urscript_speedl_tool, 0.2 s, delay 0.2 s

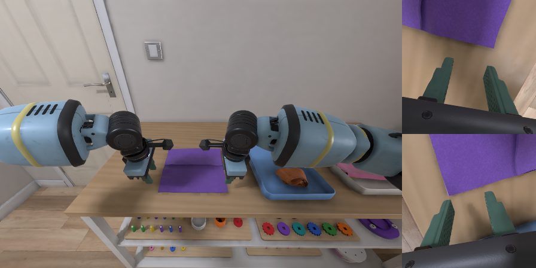R 90 358 317, -2 97 24, -2 -24 97, 40. L -172 360 318, 2 97 24, 1 24 -97, 40. Base. Head 0 32. Camera 1196, 0 53 85, 100 0 0

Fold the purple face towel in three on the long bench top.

speedl(in_tool([0.018, -0.040, 0.047, 0.44, -0.01, 0.05]), a=5) # right
rq_move(161) # right
speedl(in_tool([0.066, 0.040, 0.040, -0.44, 0.01, 0.03]), a=5) # left
rq_move(162) # left
set_base([0.000, 0.000, 0.00])
set_head([0.00, 0.00])
